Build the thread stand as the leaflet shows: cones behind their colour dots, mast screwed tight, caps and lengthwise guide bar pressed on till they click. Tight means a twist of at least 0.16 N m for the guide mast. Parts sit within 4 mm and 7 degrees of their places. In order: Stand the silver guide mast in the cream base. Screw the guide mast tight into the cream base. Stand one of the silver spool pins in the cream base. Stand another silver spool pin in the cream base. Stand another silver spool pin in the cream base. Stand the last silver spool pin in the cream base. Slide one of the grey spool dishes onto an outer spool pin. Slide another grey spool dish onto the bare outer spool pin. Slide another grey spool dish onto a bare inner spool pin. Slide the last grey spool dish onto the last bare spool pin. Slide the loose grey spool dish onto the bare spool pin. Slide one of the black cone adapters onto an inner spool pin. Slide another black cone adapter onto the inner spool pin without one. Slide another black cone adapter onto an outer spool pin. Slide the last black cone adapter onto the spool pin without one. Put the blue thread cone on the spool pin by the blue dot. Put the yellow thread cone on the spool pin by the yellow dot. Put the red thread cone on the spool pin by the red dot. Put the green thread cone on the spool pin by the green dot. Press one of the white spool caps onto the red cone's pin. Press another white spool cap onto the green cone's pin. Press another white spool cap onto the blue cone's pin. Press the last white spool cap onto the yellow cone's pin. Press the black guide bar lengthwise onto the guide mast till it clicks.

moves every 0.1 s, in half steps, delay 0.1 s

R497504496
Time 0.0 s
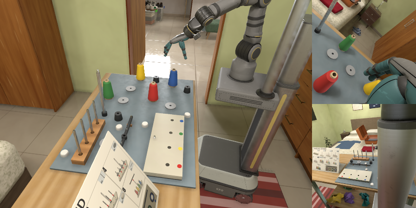C536 R527600483500600499405500531081t513490603i518589604m503589605e619539508

Rm500499500
Ri498500500m500484499
Ri496500500m500463488
Ri496500500m501452468
Ri497500500m502463463
Rm502482471
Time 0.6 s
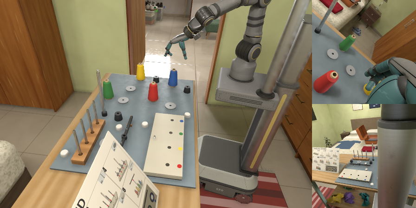C536 R527601483500600499405500531069t513490603i515589604m504554594e619539508

Rm501495487
Rm500498494
Rm500500496
B500503501
B501509502
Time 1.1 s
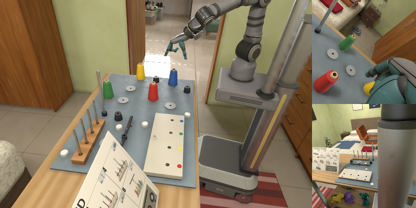C536 R527601483500600499405500531060t513489603i513589604m505536564e619539508

B501518504
B501528507
B502537510
B502545512
B502554511
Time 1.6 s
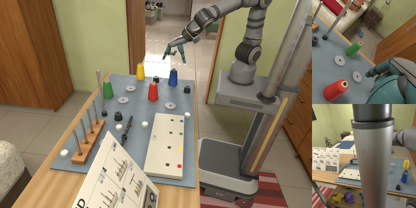C536 R523601470500600500404500529061t513489603i513589604m505537563e615539497

B502561512
B502564516
B502568519
B503568518
B503568518
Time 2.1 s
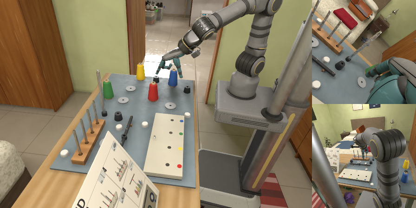C536 R514600433500600500403500524061t513489603i513589604m505537563e607538467

B503568518
B503567517
R499512502 B503564516
B503560516
B503555514
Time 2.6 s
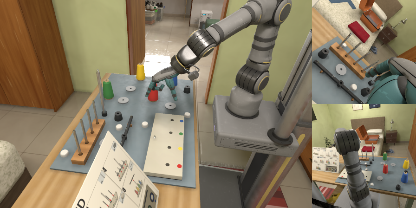C536 R507599391500600500402500518061t513489603i513589604m505537563e598538431

B502549512
B502541510
B501533509
B501524507
B501515504
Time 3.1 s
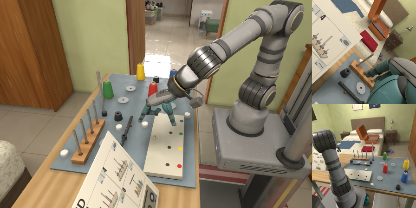C536 R503601362500600500401500513061t513489603i513589604m505537563e592538406

hold
hold
hold
hold
R497500501
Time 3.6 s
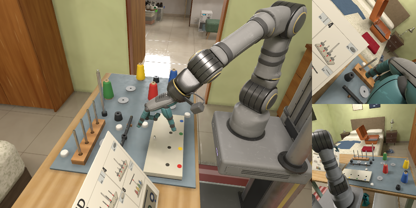C536 R503600358500600500401500513061t513489603i513589604m505537563e592538402

R494490504494498499500t500506501i499495501
R492484507488498497500t500511501i499489501
R485464508480494495500t500512501i500488501
R480444510473492491500t500513500i500487500
R472422513463492489500t500512500i500488500
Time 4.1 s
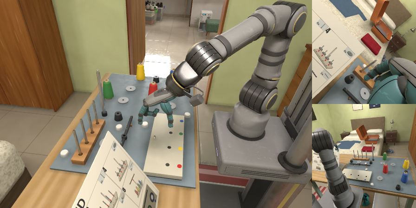C536 R502596358501600495401502512046t513499605i512579605m505537563e592538403

R466404515458490486500t500512500i500488500
R463394516454490484500t500505500i500496500
R464396514456490485500t501517498i502485498m500500498
R467408513460492487500t500502500i500496500m500500499
R473424509465494490500t500502500m500500501
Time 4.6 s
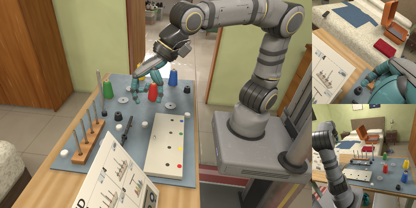C536 R496576360511594469401513504024t513513604i513564605m505537562e590538403

R479446507473496491500t500506499i500493499m500500501
R486466506481498493500t499500500i500501500
R491484505
hold
hold
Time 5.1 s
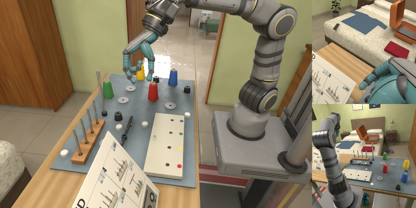C536 R492563360518587454402519499017t513519604i513559605m505537562e584539401

Rt500499500
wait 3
R499512502
R498516504
R498520504
R498522504
hold
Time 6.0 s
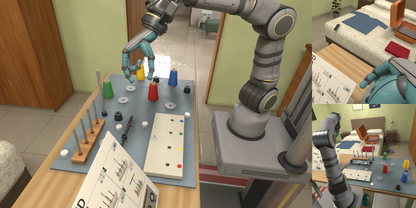C536 R492563360518586453402520498020t512517604i513561605m505537562e584539401

hold
hold
hold
R496516518
R492522539499504502500
R485530566499506502500
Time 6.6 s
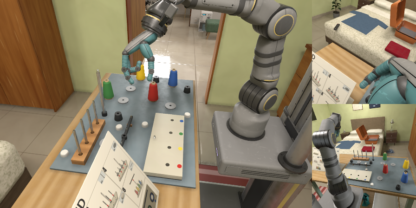C536 R492564361518586453402520498020t512517604i513561605m505537562e584539401

R483536590498508504500
R477544616500510504500
R475552634500512504500
R472556649501514507500
R469558656501516507500
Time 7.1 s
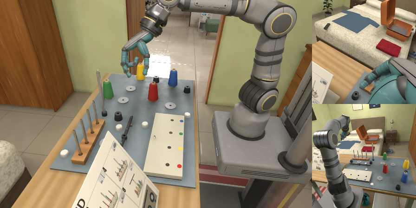C536 R488570381513587452402517504020t512517604i513561605m505537562e586539404

R463558658501516507500
R455560656501516507500
R443560653501516507500
R433560647501516507500
R420560641501516507500
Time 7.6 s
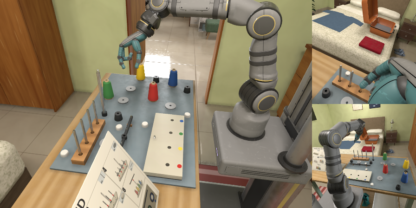C536 R479579411504587451402512515020t512517604i513561605m505537562e579540406

R409560636501516507500
R400562627503516508500
R396564623503516508500
R397574616503516508500
R400588609501516507500
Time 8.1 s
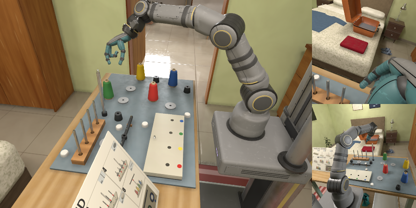C536 R461588437495588452404508525020t512517604i513561605m505537562e557551412

R413610596501516507500
R429632577501516507500
R450648553503516508500e462562519
R469656532503516508500e474538498
R484648514503514508500
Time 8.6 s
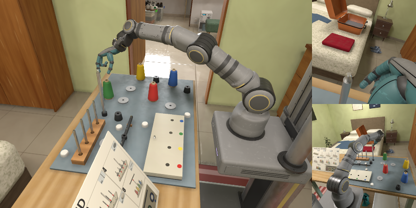C536 R446610454487588454406504535020t512517604i513561605m505537562e543570424

R495632506502514505500
R499604502502510505500
R500580500501508503500
R501554498
hold
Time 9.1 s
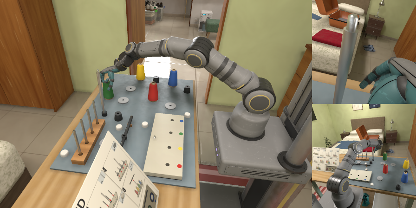C536 R444630455480588456409500542020t512517604i513561605m505537562e540573423

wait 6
R500510500
hold
hold
R497524492
R495538482
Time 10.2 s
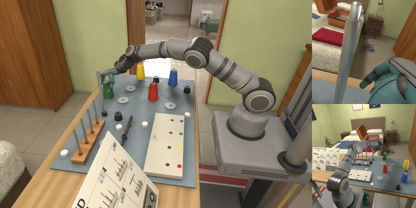C536 R444632455480588456409500542020t512517604i513561605m505537562e540573423

R492556471
R489562468502500501500t500502500i499499500
R490560471t500505500i499496500
R490552475
Rt500504500i500496500
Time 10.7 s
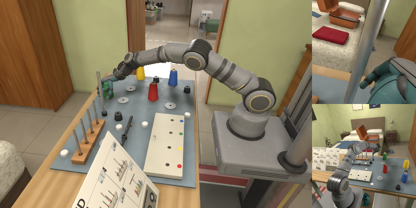C536 R442639450480588457409500542018t512518604i513560605m505537562e539575421

R497526492t500504500i500496500
R499516497i500496500
Rt500503500i500496500
Rt500503500i500496500
Rt500503500i500496500
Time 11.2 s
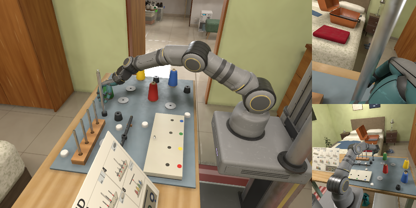C536 R442642448480588457409500542009t513524604i513555605m505536562e538576421

Rt500504500i500496500
Rt500504500i501495500
Rt500501500i500499500
Rt501504499i501495499m500500499
Rt501508497i501491496m500500497
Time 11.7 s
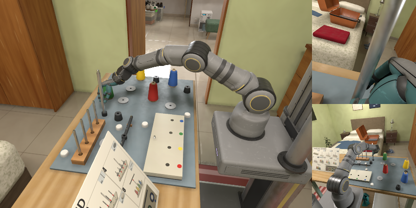C536 R442642448480588457409500542005t513527605i513551606m505537562e538576421

Rt501512496i502488495
Ri502489496m500500497
Rt501512496i502489496m500500497
R500508500
R500494500m500500497
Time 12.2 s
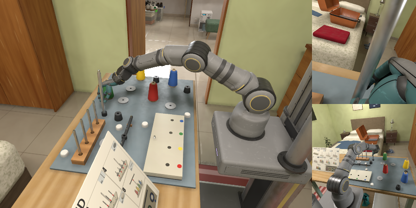C536 R442643448480588457409500542003t513528604i513550605m505537559e538576421

R503474499500496500500
R510450494500484500500
R525432485500470500500m500500498
R553428464500456500500
R583438443500444500500e544430488
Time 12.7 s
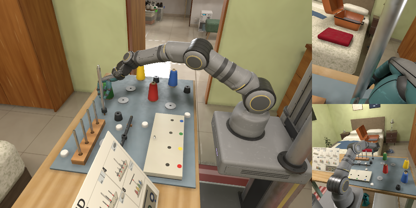C536 R443635447482588456407500536003t513528604i513550605m505537556e540573421

R609460422500438500500m500501498
R623480411498432499500
R631496404498430499500
R633504400498430499500
R636510399498430499500
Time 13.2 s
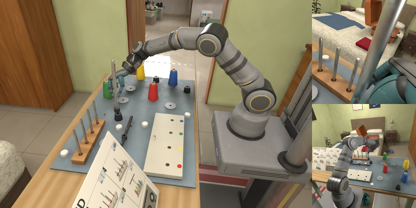C536 R463625433501588453400499497003t513528604i513550605m506538553e550558418

R636512399499430497500
R633516400499430497500
R626522406499434497500
R611532418498440499500
R591540433498450499500
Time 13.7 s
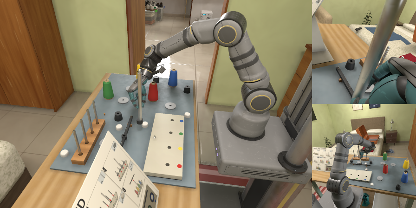C536 R490625414522588458412500453003t513528604i513550605m506538553e561549414

R563548453498460499500
R539548470499472497500
R519538485501482498500
hold
R503518499
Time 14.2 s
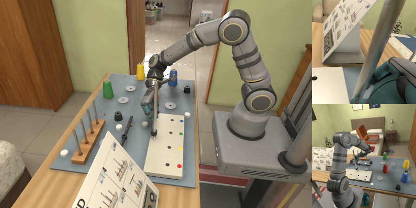C536 R502631404532588465427500432003t513528604i513550605m506538553e562548413

hold
hold
hold
R499514502
R499518502501500498500
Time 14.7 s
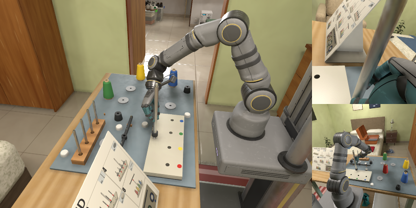C536 R503632404533588466428500431003t513528604i513550605m506538553e561548413

R499520502
R500520500
R500520500
R500520500
hold
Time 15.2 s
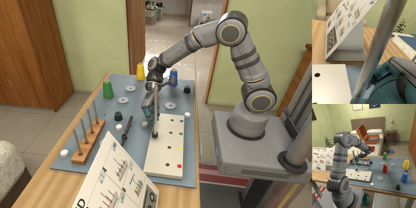C536 R503634404534588466428501431003t513528604i513550605m506538553e561549413

hold
Rt502512497
hold
hold
R499516502
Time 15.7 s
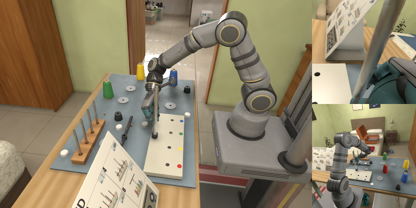C536 R503634404534588466428501431004t513528604i513550605m506538553e560549413

R499518502500502500500
R499518502500510500500
R501516503500522500500
R504512502500536500500
R504512502500548500500
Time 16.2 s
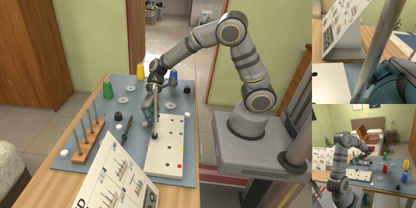C536 R503635404531588464423501436003t513528604i513550605m506538553e561549413

R504512502500560500500
R505514503500568500500
R505512503500572500500
R505512503500572500500
R505514503500568500500
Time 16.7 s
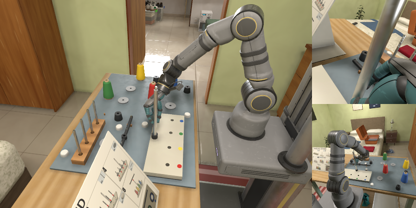C536 R503635404514588454404501473003t513528604i513550605m506538553e570543411

R504514502500562500500
R504514502500552500500
R503514499500540500500t502509497i501492497
R502512501500526500500t500503499i500497499
R500508500500512500500t500499500i500501500
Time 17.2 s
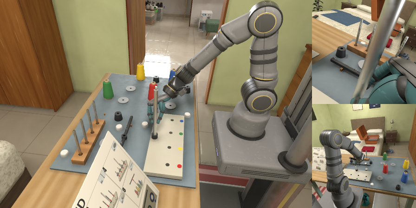C536 R503635404496588452400501510004t513528604i513550605m506538553e581540408

R497498501500496500500t500498500i500501500
R497484501500480500500t500498500i500502500
R496460500500462500500t500498500i500502500
R495440502500446500500t501494500i500505500m500500501
R495416502500430500500t501490500i500509500m500501503
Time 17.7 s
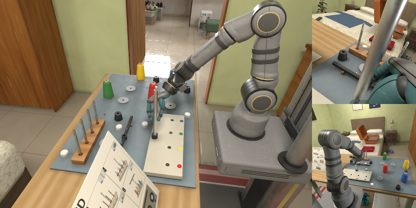C536 R503630404500588452400500500008t512525604i513553605m506538553e583539408

R496400503501418498500m500498506
R497394501501412498500t500495500i500506500m500498506
R499398502502414496500m500499506
R499412502499426497500
R499430502501438498500
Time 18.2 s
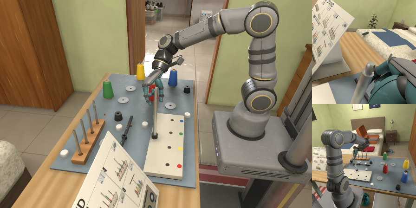C536 R502609404524588460414500449021t513516605i513562605m506536560e579540409

R498458499506446501500m500500501
R498482495516450503500
R499500493526442510500
R500506491534432517500
R503508490539420526500
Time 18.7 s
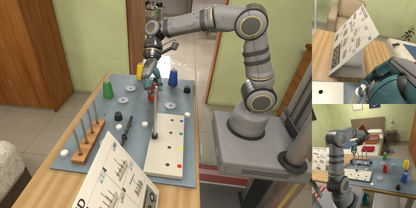C536 R503600404534592480440505420021t513516605i513562605m506537562e572542410

R503508488541412531500
R504510491539410534500
R505510494533412536500
R506510496526424533500
R505510498518440527500
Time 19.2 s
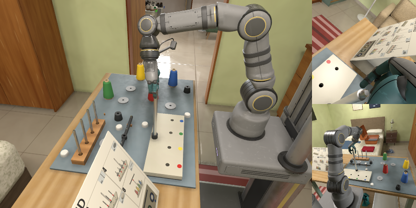C536 R503600403513597520490521403021t513516605i513562605m506537562e572542407

R504510497511462519500
hold
R500512500503492504500
hold
R499512502
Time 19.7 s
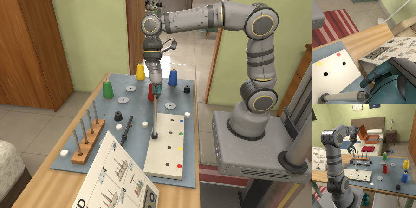C536 R503600403498596527509527404021t513516605i513562605m506537562e576541406

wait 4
R500512504
hold
hold
R499512502
hold
hold
R500512500500468500500t500505500i500496500
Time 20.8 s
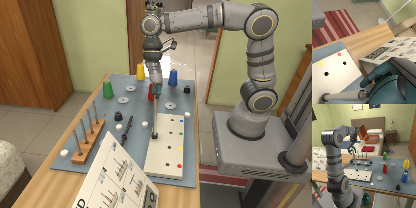C536 R503600404498596527509528404021t513516605i513562605m506537562e576541406

R502512501500434500500
R504514502500394500500t500505500
R505514504500370500500t500502500
R505514504500368500500t500506499i500494499m500500499e468514489
R502512505498382499500t500504500i500496500m500500501
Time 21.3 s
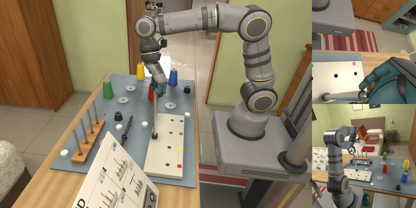C536 R503601404483596522558528424014t513521605i513558605m506537562e572542406

R501512503499418497500t500504500
Rt500503500i500497500
Rt500504500i500497500
Ri500496500
Rt500502500
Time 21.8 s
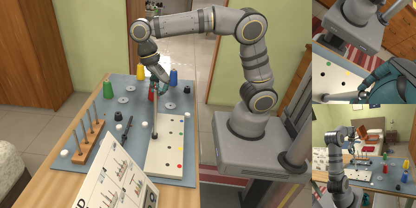C536 R503601404476596513586527456006t513526604i513553605m506536563e568544405

Rt500503499m500500499
R499512502499506502500t500508498i501494498m500500498
R499512502499532502500t501513496i502489496m500500497
R500512500500564500500i502489496
R498510499500600500500t501513496i502488496m500500497
R496510498500628500500m500500497
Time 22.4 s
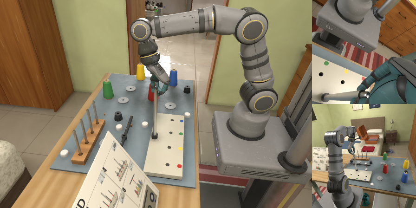C536 R503601404478596516579527446003t512528604i514551605m506537560e569544405

R495510497500644500500t503513496
R494510499500652500500m500500497
R493512501500654500500
R493512501497654501500t505513496m500500497
R494512504497654501500
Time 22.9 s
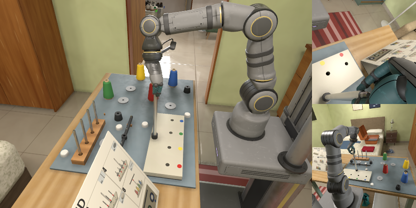C536 R503601404500596528503528404003t511528604i515551605m506537556e576541406

R493512505499654502500
R495510506499656502500m500501498
R496512507499656502500
R496512507499654502500
R498512508499654502500
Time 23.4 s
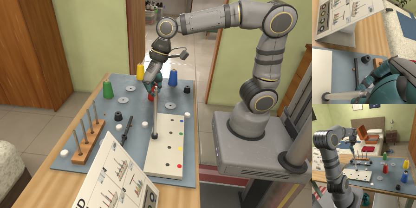C536 R503601404524596515418528450003t512528604i515551605m506537553e588539405

R498512508500654500500
R500512509502656501500
R503512508502656501500t505513496i500488496
R503512508502656501500
R504512506502656501500
